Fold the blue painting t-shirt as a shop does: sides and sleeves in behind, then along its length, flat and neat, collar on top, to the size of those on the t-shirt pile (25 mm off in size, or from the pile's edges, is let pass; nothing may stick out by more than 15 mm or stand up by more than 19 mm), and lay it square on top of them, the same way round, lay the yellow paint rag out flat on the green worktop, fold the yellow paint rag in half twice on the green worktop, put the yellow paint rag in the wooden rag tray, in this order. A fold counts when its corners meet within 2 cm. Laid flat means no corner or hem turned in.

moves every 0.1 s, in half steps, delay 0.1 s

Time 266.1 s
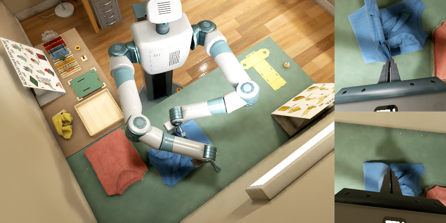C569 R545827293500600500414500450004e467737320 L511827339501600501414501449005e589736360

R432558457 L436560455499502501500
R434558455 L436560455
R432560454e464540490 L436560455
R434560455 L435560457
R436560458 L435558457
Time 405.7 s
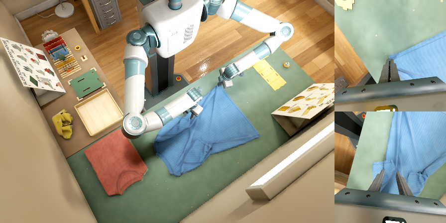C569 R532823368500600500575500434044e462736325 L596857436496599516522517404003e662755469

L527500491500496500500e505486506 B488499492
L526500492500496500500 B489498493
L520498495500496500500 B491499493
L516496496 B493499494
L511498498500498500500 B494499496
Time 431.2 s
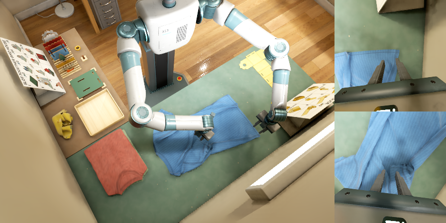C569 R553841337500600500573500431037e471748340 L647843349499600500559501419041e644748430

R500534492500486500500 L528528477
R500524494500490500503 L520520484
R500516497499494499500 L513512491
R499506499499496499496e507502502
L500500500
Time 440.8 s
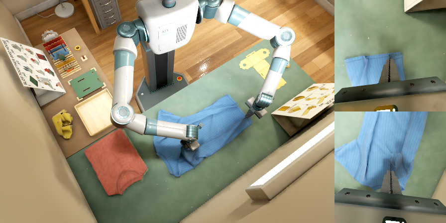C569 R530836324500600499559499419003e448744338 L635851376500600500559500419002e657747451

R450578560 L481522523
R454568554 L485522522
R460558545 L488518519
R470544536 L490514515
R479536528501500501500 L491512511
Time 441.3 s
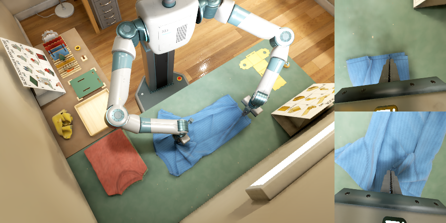C569 R520851336500600500559499419003e441751339 L632856380500600500559500419002e657750452

R487526521 L494510508
R488518517 L496506507
R490512512 L496504507
R491508508
hold
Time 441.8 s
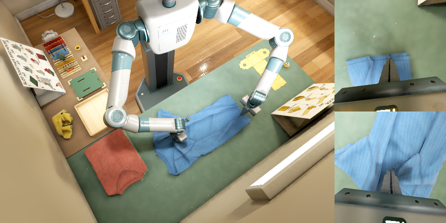C569 R518856339500600500559500419003e440754339 L631858381500600500559500419002e657751453

hold
hold
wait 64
R499494499 L500496500
R502488496 L500494500
R505476487 L503488497
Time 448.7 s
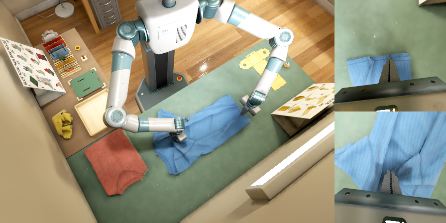C569 R518856339500600500559500419003e440754339 L631858382500600500559500419002e657751453

R509464483 L504484496
R512452475 L507478493
R515442469e516464493 L509476492
R520430460 L512472489
R523422454 L512470486
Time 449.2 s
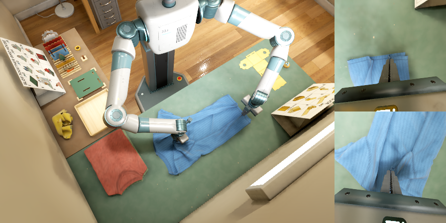C569 R521846333500600500559500419003e441748338 L633854380500600500559500419002e658749453

R527420447 L515468484
R530424442 L516468479
R535428435 L519470477
R538432432 L522474477
R542436431 L522476477
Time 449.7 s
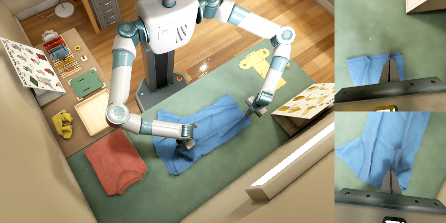C569 R528829319500600501559501419003e447740337 L637847375500600500559500419002e657746451

R545440431e562474499 L522478477
R546448429 L521482475
R546456429 L521486475
R545470431 L521492475
R545476434 L522496474
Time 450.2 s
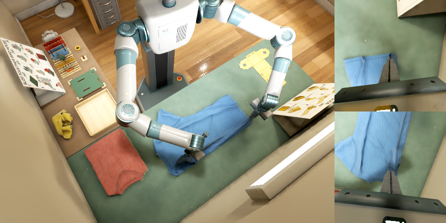C569 R538820305500600501559501419003e460736338 L642845370499600500559500419002e656745448

R540484441 L521498475
R534488449 L518500478
R525492460 L515500484
R520494468 L510500488
R512498478 L506498492
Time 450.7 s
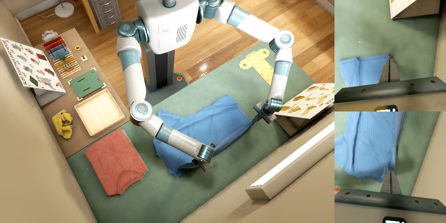C569 R545818293500600501559501419003e474738340 L646845365499600500559500419002e654746445

R509498486 L503496494
hold
L500496500
hold
L499498501
hold
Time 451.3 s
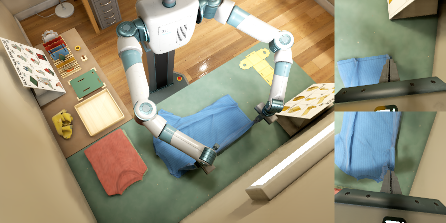C569 R547818291500600500559500419003e477738340 L647845364500600500559500419002e653747444

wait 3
R496496504 L497496503
R494494505 L496496504
R490492510 L494494508
R484490515e489490497 L491496511
R478490520 L490496515
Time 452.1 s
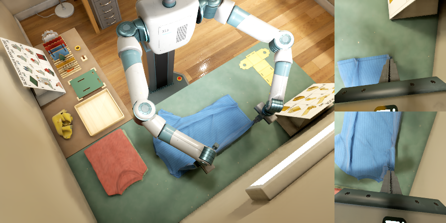C569 R546817292500600500559500419003e475737340 L646845365500600500559500419002e654746445

R472490529 L489496518
R463496543 L487498521
R454502551 L484498523e504494504
R448508562 L479502525
R445516565e431502493 L479504525
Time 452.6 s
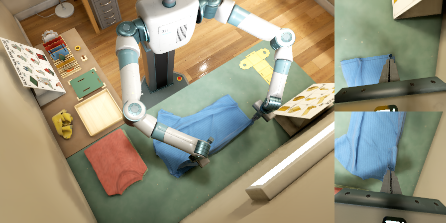C569 R538817301500600499559499419003e461735338 L643845369500600500559500419002e656745448

R444524566 L481508523
R445532565 L482510525
R448540565 L484516523
R451544562e452516501 L484516523
R454550556 L485518522
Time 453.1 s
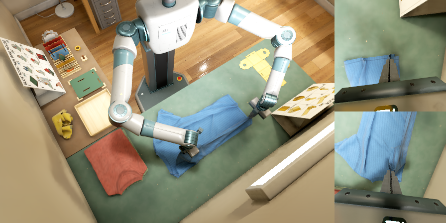C569 R527824315500600500559500419003e447737337 L640848374500600500559500419002e657745450

R457556551 L485518522
R462560547 L485520519
R464562544 L487520518
R470562541 L488520514
R473564539 L490518512
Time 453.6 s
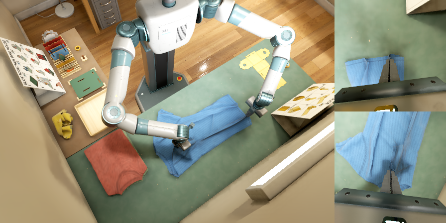C569 R519837324500600500559500419003e439743338 L637853377500600500559500419002e657747452

R478564532 L491516511
R481564526e497534503 L494516511
R484560521 L495514510
R488554517 L497512508
R491546514 L496508507
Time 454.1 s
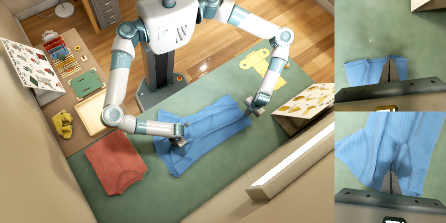C569 R516851330500600500559500419003e438750339 L636856379500600500559500419002e657750453

R491538511 L497508506
R493526507
R496514504 L497502503
R497506503
hold
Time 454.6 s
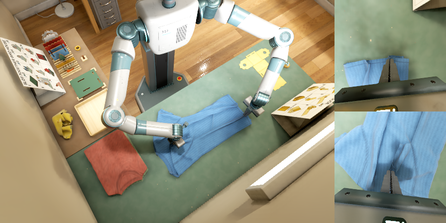C569 R515857331500600500559500419003e438754339 L636858380500600500559500419002e657751453

hold
hold
R497502503500500500515 L498500504500500500514
R496504504500500500510 L497500506500500500511
R494506505 L496502507
R493506507500500500507 L496502507500500500507
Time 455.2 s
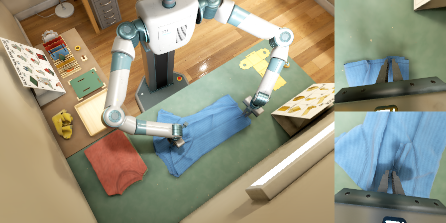C569 R514858331500600500559500419013e437754340 L635858380500600500559500419013e657751453

R493506507 L494502508
R491506508 L493502510
R485504514 L485500516
R477502519 L479500525
R471500524 L475498532
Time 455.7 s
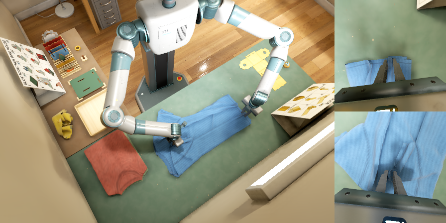C569 R512859333500600500559500419020e435755340 L633859383500600500559500419020e658751454

R469496529 L475494534
R475476526e480484502 L478476532e507484513
R484456523 L482456530
R491440519 L482440528
R492440521 L485440528
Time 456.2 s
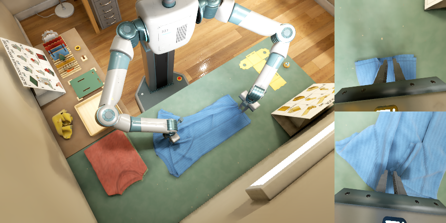C569 R508853338500600500559500419020e430751341 L629853389500600500559500419020e660747459

R495456515 L489456518500500500500
R497476508
L498492504
hold
hold
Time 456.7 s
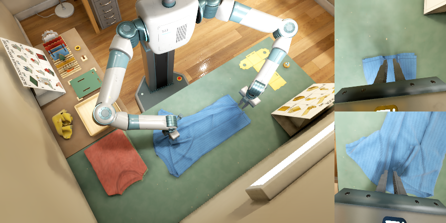C569 R507848340500600500559500419020e428748341 L628848392500600500559500419020e661745462

hold
R492484524501498501505 L492484515500514500504
R484472545503496503510 L486470526500530500508
R478464561504496504500 L483460535500540500500
R475462564506496503505e487478501 L482458536500544500504
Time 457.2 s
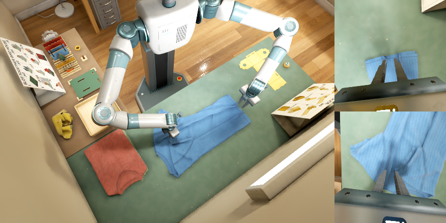C569 R505845346499600501560502420030e427747341 L626844395500600500548500412028e662743465

R474464563507494504500 L483458538500544500500
R474466563507494504505 L483456535500544500504
R475470561507494504500 L485458536501544499500e506472519
R474472560507494504500 L483460535501544499504
R474482557505494506500 L482462533500544500500
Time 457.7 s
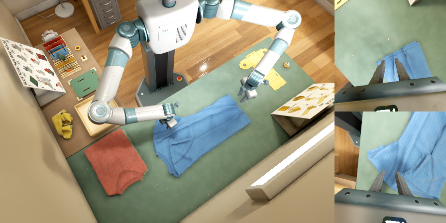C569 R500838359496600506564507423040e424743341 L623835402500600499516499401040e664737470

R475490553505496506500 L482462533501544501500
R478504550505496506500 L482466530501544501500
R479512547506496503503 L481472529501544499505
R480516546506496503500e506510500 L481478526500544500500
R479516545504498504504 L481480523500542500500
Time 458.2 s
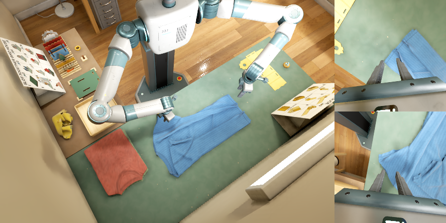C569 R495838369492599509566512426040e423745341 L619829409500600500483500401045e665734475

R479514545504498504500 L482482525500542500500
R479516545504496504505 L482484525501542499505
R479516545506496503500 L482484525501544499500
R482514542506496503500 L484484523500542500500
R486510529 L487488518500530500500
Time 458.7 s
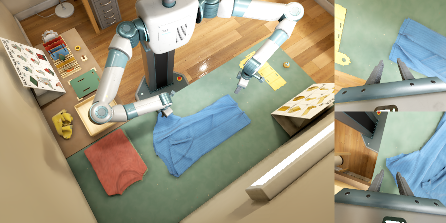C569 R491842378489599512567516428045e424748341 L616826413500600500453500412050e666732477

R494504517
hold
hold
hold
hold
